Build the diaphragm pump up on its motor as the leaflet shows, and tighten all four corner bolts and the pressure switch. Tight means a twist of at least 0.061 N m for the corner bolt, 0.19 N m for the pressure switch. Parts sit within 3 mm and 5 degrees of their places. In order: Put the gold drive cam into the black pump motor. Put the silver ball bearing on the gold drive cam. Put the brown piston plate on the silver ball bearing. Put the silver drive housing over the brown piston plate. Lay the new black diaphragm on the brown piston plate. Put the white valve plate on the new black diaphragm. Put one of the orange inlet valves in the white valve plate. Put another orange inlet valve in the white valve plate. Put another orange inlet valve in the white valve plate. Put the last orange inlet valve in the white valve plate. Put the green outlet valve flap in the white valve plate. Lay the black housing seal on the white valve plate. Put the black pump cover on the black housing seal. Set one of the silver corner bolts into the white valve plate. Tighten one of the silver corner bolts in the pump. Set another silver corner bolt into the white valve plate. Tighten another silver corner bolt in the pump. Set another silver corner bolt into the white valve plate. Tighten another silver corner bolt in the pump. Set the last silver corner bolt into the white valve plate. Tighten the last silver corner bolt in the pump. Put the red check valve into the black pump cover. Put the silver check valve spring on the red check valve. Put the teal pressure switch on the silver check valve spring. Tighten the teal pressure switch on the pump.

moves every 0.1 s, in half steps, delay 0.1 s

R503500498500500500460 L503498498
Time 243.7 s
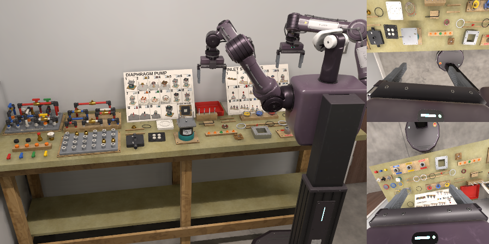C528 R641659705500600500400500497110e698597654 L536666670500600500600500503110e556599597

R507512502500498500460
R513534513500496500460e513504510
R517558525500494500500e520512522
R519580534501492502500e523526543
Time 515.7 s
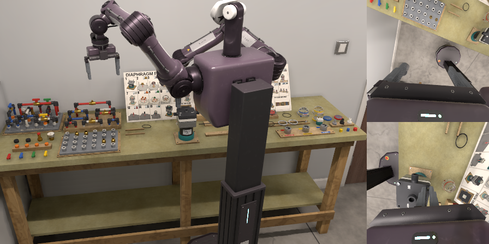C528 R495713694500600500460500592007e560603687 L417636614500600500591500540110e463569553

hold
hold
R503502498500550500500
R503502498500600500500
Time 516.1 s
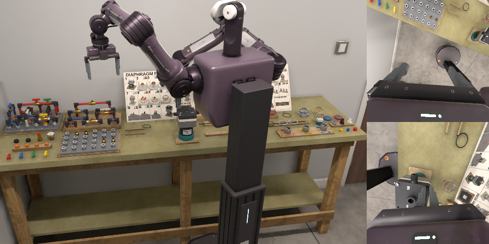C528 R495714694500600500475500597007e561605688 L417636614500600500591500540110e463569553

R502500499500616500500
R502500499500618500500
R502500499501618502500
R502500499501618502500
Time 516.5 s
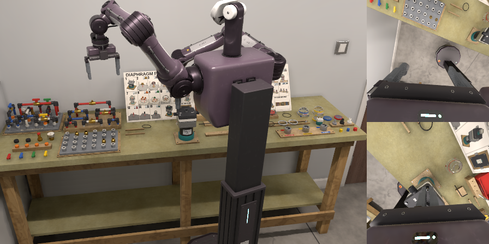C528 R495714693500600500559500581007e563613692 L417636614500600500591500540110e463569553

R502500499498618501500
R503500500498618501500e503530508
R503500500500618500500e498514501
R503500500500618500500e498514501
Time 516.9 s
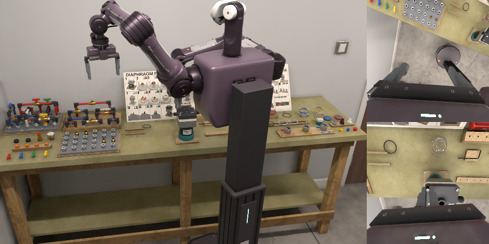C528 R495714693500600500600500503007e565619694 L417636614500600500591500540110e463569553

R503500500500616500500e497506500
R503500500500616500500e495496497
R504500499500618500500e496502498
R504500499500618500500e492502496
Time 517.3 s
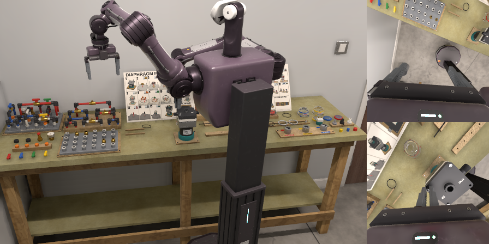C528 R494714694499600500565500424007e565619694 L417636614500600500591500540110e463569553

R504500499500616500500e495496497
R504500499500616500514e496504498
R504500499499618498508e497508500
R504500499500602500500
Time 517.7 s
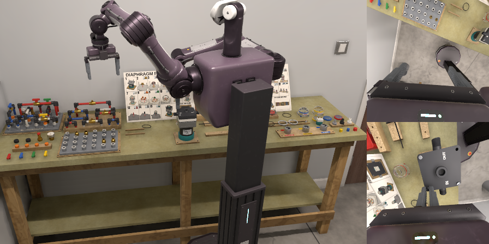C528 R494714694500600500481500402007e565620694 L417636614500600500591500540110e463569553

R506500498500520500500
R504500499500434500500
R502498499500396500500
R502498496500388500500e487468487
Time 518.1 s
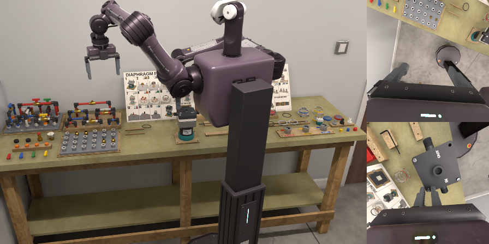C528 R495714694500600500507500400015e565618694 L417636614500600500591500540110e463569553

R502498496500388500500
R502498499500390500500
R503498498500390500500
R504498499501390502500e489466483
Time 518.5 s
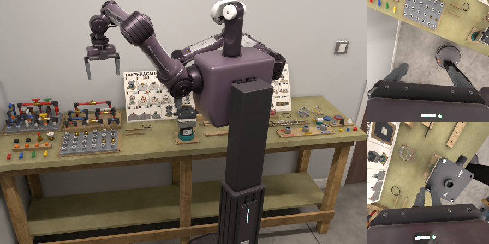C528 R495714693500600500580500440015e562611691 L417636614500600500591500540110e463569553

R503498500501388502500
R502498499500388500500
R502498499500390500500
R503498498500390500500e493490491
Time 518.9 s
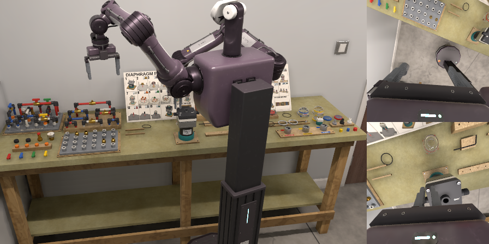C528 R494714693500600500598500521015e560604687 L417636614500600500591500540110e463569553

R504498499500390500500e498504501
R504500499500390500500e500508503
R506500501500390500500e500502500
R504498499500390500500e498500497
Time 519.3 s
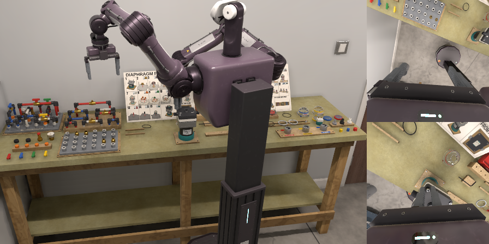C528 R495714693500600500549500587015e560604687 L417636614500600500591500540110e463569553

R502498499500388500500e496502498
R503500498500388500500e497504500
R503498498500390500500e498504501
R504498499500390500500e497502500
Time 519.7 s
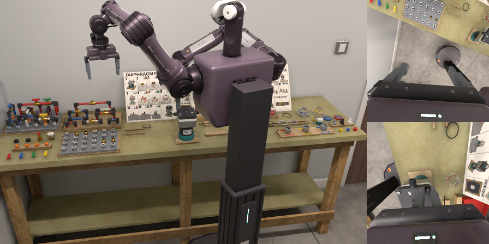C528 R495714693500600500467500594015e560604687 L417636614500600500591500540110e463569553

R503500500498390501500e496502498
R502500499500388500485e496504498
R502498499501388502500e495502497
R503498498500398500500
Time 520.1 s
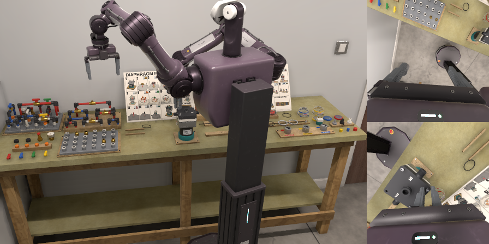C528 R495714693500600500407500537015e560604687 L417636614500600500591500540110e463569553

R503498498500438500500
R502496499500478500500
R502498499
hold
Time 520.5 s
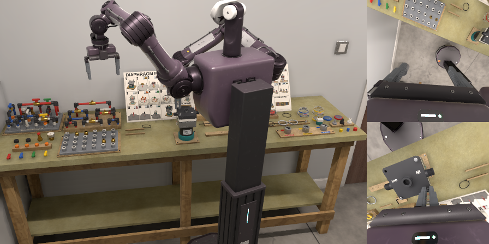C528 R495714693500600500400500510007e559602685 L417636614500600500591500540110e463569553

hold
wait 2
R502498499500550500500
R502498499500600500500
R502498499500616503500
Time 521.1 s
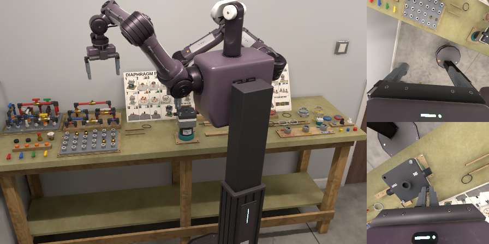C528 R495714693501600500411500545007e560605687 L417636614500600500591500540110e463569553

R503498500500618503500
R504498499500618500500
R504498499500618500500
R503498498500616500500
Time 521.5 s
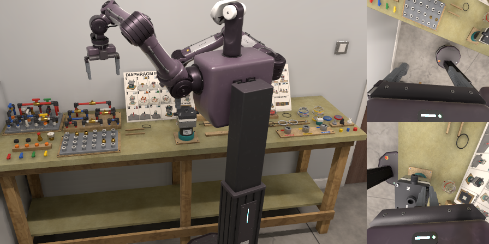C528 R495714694500600500480500598007e563613692 L417636614500600500591500540110e463569553

R503498498500616500500
R503498498500618500500
R503498498500618500500e500516503
R503498498500616500500e496502498
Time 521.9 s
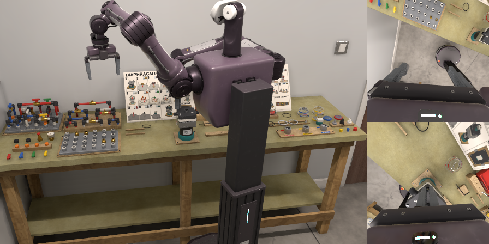C528 R494714694500600500565500576007e565619694 L417636614500600500591500540110e463569553

R503498498500616500500e496502498
R503496498500618500500e500502500
R503496498500616500500e496502498
R502496496500616500500e496502498
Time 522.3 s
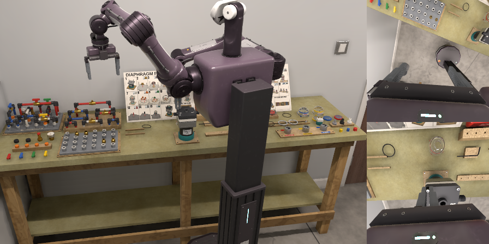C528 R495714694500600500600500497007e565619694 L417636614500600500591500540110e463569553

R502496496500616500500e495496497
R502496496500618500500e496502498
R502496496500618500500e496504498
R502496496498616501500e499496498
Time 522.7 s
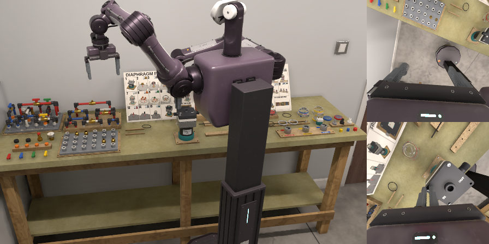C528 R495714694500600500560500420007e565620694 L417636614500600500591500540110e463569553

R502496496500616503514e500500500
R502496499500618500508e496502498
R502496499500602500500
R502496499500522500500
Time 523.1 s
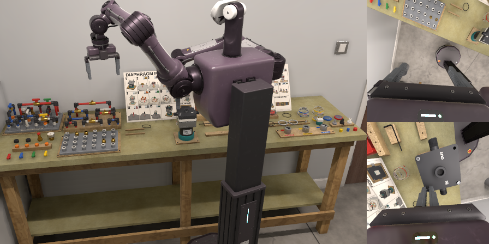C528 R495714694500600500479500402015e565620694 L417636614500600500591500540110e463569553

R504500499500436500500
R504500499500398500500
R504500499500392500500
R504498499500392500500
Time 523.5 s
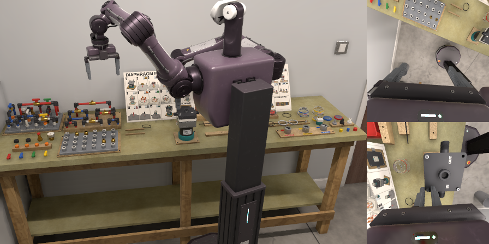C528 R495714694500600500541500409015e564616693 L417636614500600500591500540110e463569553

R503498498500390500500
R503498498500392500500e488468484
R503500498500392500500
R503498500500392500500
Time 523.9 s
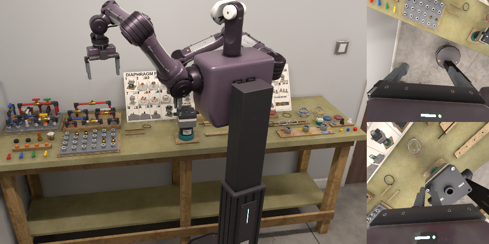C528 R495714693500600500595500469015e562610690 L417636614500600500591500540110e463569553

R503498498498392501500e487470480
R504498499498392501500
R504498499501392502500e494490492
R504500499501394502500e498504501
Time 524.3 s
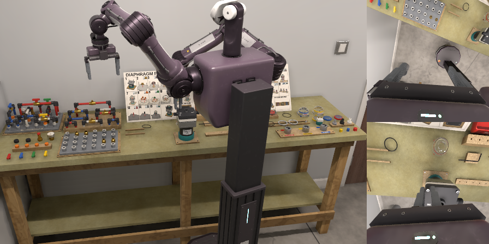C528 R495714693500600500587500550015e560604687 L417636614500600500591500540110e463569553

R503500500500394500500e497504500
R503500500500392500500e495502497
R502498499500392500500e496502498
R503498498500392500500e498506501
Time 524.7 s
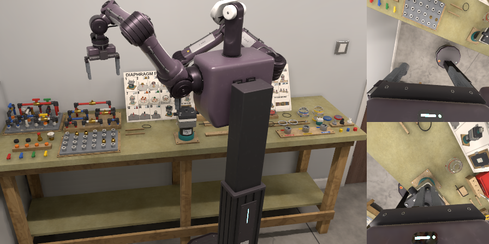C528 R495714694500600500522500598015e560604687 L417636614500600500591500540110e463569553

R503498498500392500500e498506501
R503500498500392500500e496502498
R503498498500392500500e493498495
R504498499500392500500e496502498
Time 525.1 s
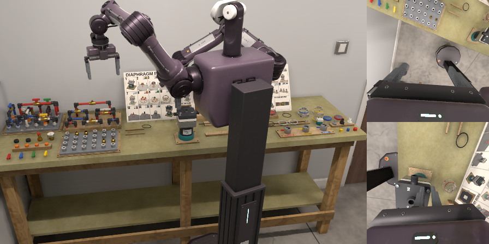C528 R495714693500600500443500582015e560604687 L417636614500600500591500540110e463569553

R504498499500392500485e498498497
R502498499500392500500e499500498
R502498499500398500500
R502498499500438500500
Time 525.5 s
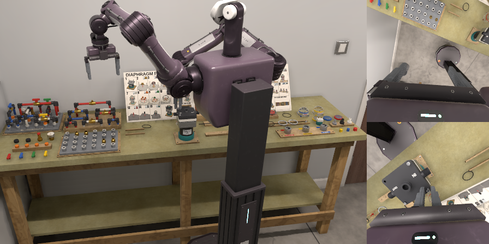C528 R495714693500600500401500515007e559603686 L417636614500600500591500540110e463569553

R504498499500480500500
hold
hold
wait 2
R503498500500550500500
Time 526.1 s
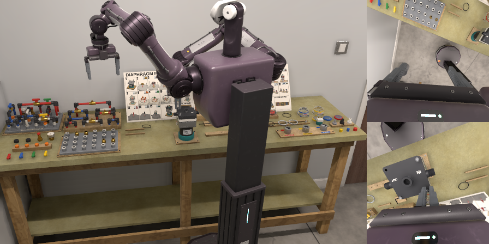C528 R495714693500600500400500506007e559602685 L417636614500600500591500540110e463569553

R503498500500600500500
R503498500500616500500
R503498500501616502500
R503498500501616502500
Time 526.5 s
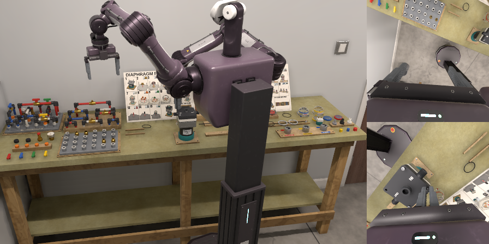C528 R494714693500600500429500570007e562609690 L417636614500600500591500540110e463569553

R504498499500616500500
R504498499500616500500
R503496498498618501500
R505496496498618501500
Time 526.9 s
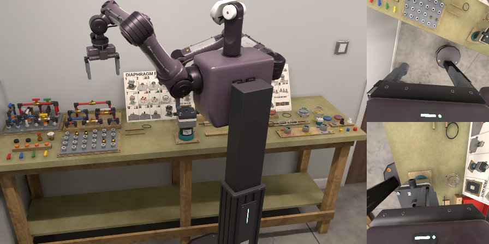C528 R494714694500600500510500600007e564617693 L416636614500600500591500540110e463569553

R505496496500616500500e500518503
R505496496500616500500e496502498
R505498496500616500500e496502498
R505498496500616500500e491498495
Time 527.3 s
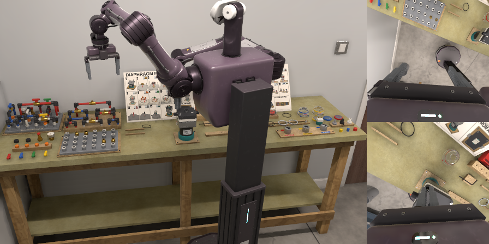C528 R494714694499600500584500554007e565620694 L417636614500600500591500540110e463569553

R505498496499618498500e491498495
R503498495497618500500e492504496
R502498496498616501500e496502498
R502496496500616500500e495498497
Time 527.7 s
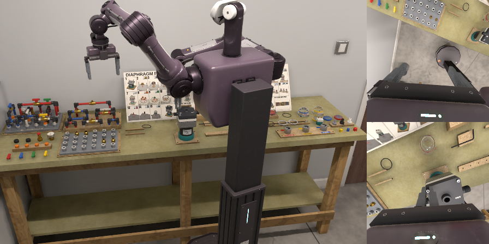C528 R495714694500600500595500467007e565619694 L417636614500600500591500540110e463569553

R502496496500616500500e496502498
R500496497500616500500e496502498
R500496497498618501515e496502498
R500496497498618501508e496502498
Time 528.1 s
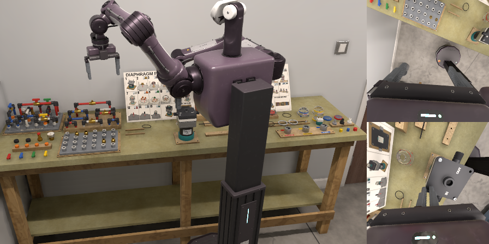C528 R495714694500600500534500406007e565620694 L417636614500600500591500540110e463569553

R500496497500600500500
R500496497501518502500
R499496498500430503500
R503498500500390500500
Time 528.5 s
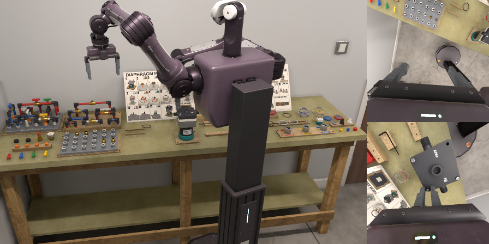C528 R495714694500600500497500400015e565619694 L417636614500600500591500540110e463569553

R504498499500382500500
R504500499500382500500
R504500499500382500500e488466484
R503500498501384502500
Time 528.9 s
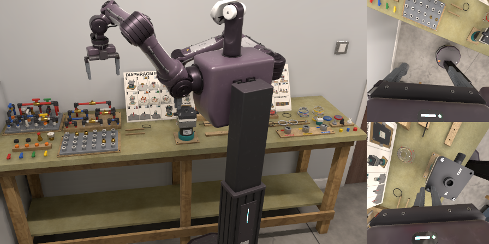C528 R494714694500600500576500435015e563612691 L417636614500600500591500540110e463569553

R503498498501384502500
R503498498500382500500
R503498500500382500500e480466475
R503498500500384500500
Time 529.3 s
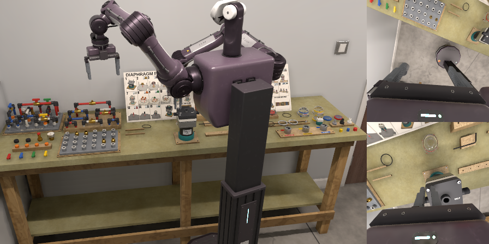C528 R494714693500600500598500520015e560605687 L417636614500600500591500540110e463569553

R504498499501384502500e491488489
R504498499501384502500e498506501
R504500499500384500500e498508501
R504500499500384500500e497504500
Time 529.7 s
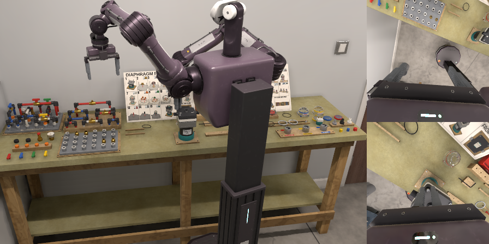C528 R494714693500600500546500589015e559603686 L417636614500600500591500540110e463569553

R502500499500382500500e495500497
R502498499500382500500e495500497
R503498498500384500500e498506501
R503498498500384500500e498506501
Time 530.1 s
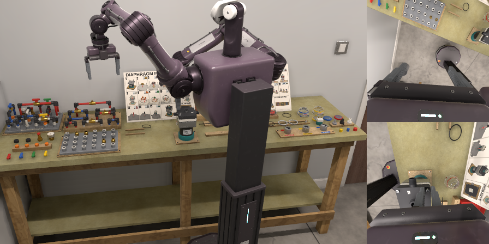C528 R495714693500600500459500591015e559603686 L417636614500600500591500540110e463569553

R503498498500382500485e496502498
R503498500500382500500
R503498500500392500500
R502498499500434500500
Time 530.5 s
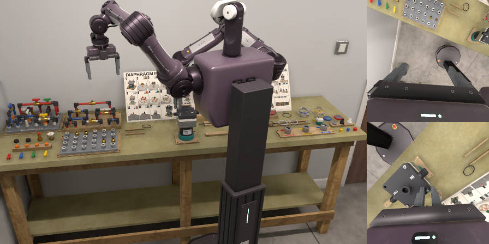C528 R495714694500600500403500525012e558600684 L417636614500600500591500540110e463569553

R502498499500478500500
hold
hold
hold
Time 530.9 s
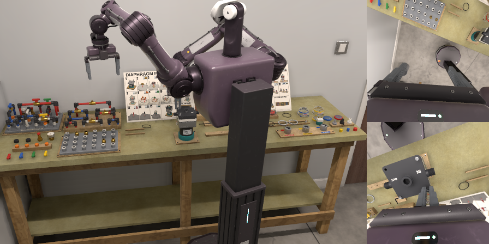C528 R495714694500600500400500506007e557600683 L417636614500600500591500540110e463569553

hold
R502498499501550502500e513532526
R503498498501598502500
R503498498498616501500
R503496498498618501500
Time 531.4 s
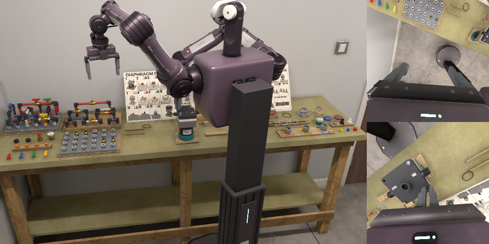C528 R495714694500600501414500551007e560606688 L417636614500600500591500540110e463569553

R503496498498618501500
R503496498498618501500
R503496498500618500500
R503496498500616500500e501528507
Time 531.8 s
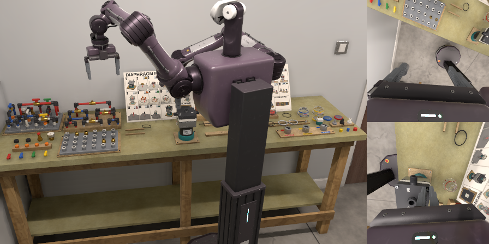C528 R495714694500600500488500599007e563614692 L417636614500600500591500540110e463569553

R503496498500616500500
R503496498500618500500
R503496498500618500500e500520503
R503496498500616500500e496502498
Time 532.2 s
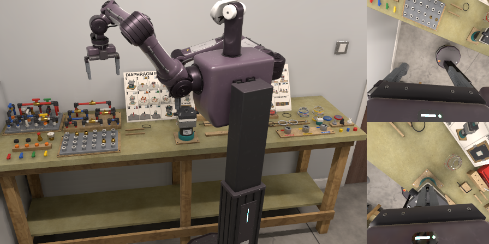C528 R495714694500600500570500571007e565620694 L417636614500600500591500540110e463569553

R503496498501616502500e495496497
R502496499500616500500e496502498
R503496498500616500500e496502498
R503496498500618500500e496502498
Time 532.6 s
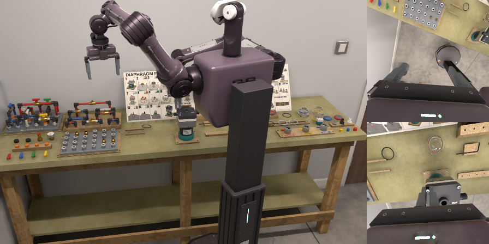C528 R495714694500600500599500490007e565620694 L417636614500600500591500540110e463569553

R503496498500618500500e496502498
R503496498500618500500e495496497
R503496498500616500500e495496497
R503496498500616500515e496502498
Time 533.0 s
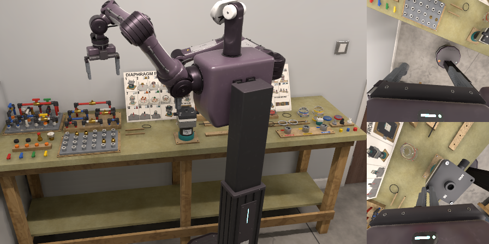C528 R495714694500600500554500416007e565619694 L417636614500600500591500540110e463569553

R503496498500618500508e500502500
R503496498498602501500e496502498
R503496498500520500500
R503496498500436500500
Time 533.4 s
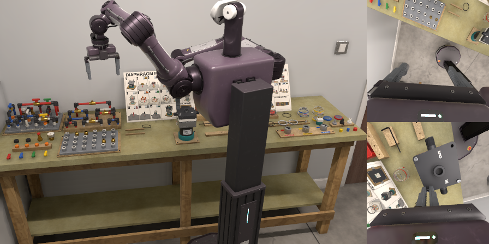C528 R495714694500600500482500402009e564619694 L417636614500600500591500540110e463569553

R504498499500398500500
R503500500500392500500
R503500500500392500500
R503500500501390502500
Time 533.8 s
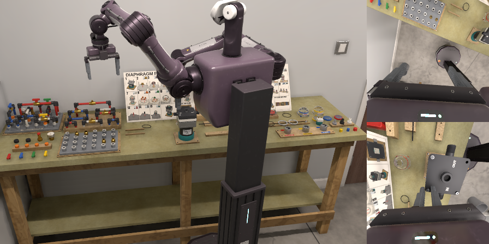C528 R494714694500600500554500416015e563614692 L417636614500600500591500540110e463569553

R503498498501390502500
R503498498500392500500
R503498498500392500500e484468480
R503498498500392500500
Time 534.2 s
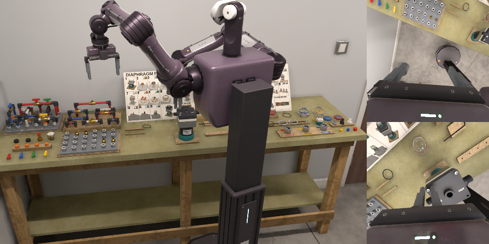C528 R494714694500600500599500484015e561607689 L417636614500600500591500540110e463569553

R504498499500392500500e489482486
R504500499500392500500e496498495
R503500500500392500500e497506500
R503498500500392500500e497504500
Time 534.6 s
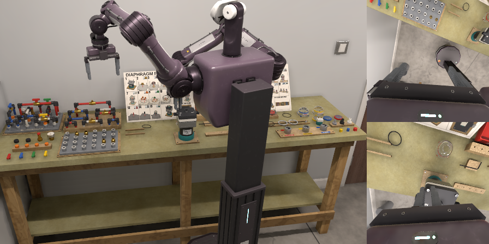C528 R495714693500600500578500562015e560605687 L417636614500600500591500540110e463569553

R504498499500392500500e497502500
R503498498500392500500e498500497
R503500498498392501500e500502500
R503500498500390500500e497504500
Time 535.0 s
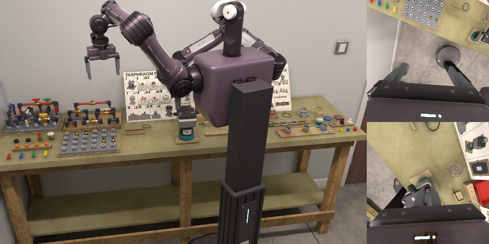C528 R495714693500600500507500600015e560604687 L417636614500600500591500540110e463569553

R503498500500392500500e497504500
R503498500500392500500e496502498
R503498500500390500500e497504500
R503498498500392500485e495500497
